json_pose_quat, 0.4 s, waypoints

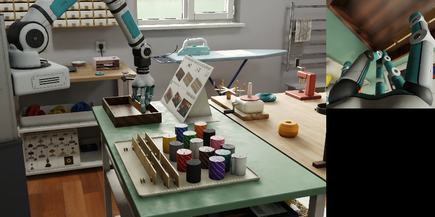R 588 54 893, 2 0 -100, 95 -31 2, 0, tips 0 -4 146, 91 -30 144, 5 3 150, -6 3 146, -91 -29 144. Base. Camera -382 -1441 1396, 56 78 -28, 81 -59 -1
{"arm": {"position": [0.588, 0.054, 0.893], "rotation": [0.003, 0.808, 0.588, 0.008], "gripper": 0.000, "thumb": [0.000, -0.004, 0.146], "index": [0.091, -0.030, 0.144], "middle": [0.005, 0.003, 0.150], "ring": [-0.006, 0.003, 0.146], "little": [-0.091, -0.029, 0.144]}, "base": [0.000, 0.000, 0.000]}

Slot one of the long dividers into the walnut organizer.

{"arm": {"position": [0.587, 0.055, 0.878], "rotation": [0.002, 0.808, 0.588, 0.007], "gripper": 0.030, "thumb": [0.000, 0.022, 0.125], "index": [0.090, -0.029, 0.145], "middle": [-0.016, -0.022, 0.129], "ring": [0.011, -0.016, 0.127], "little": [-0.090, -0.029, 0.144]}}
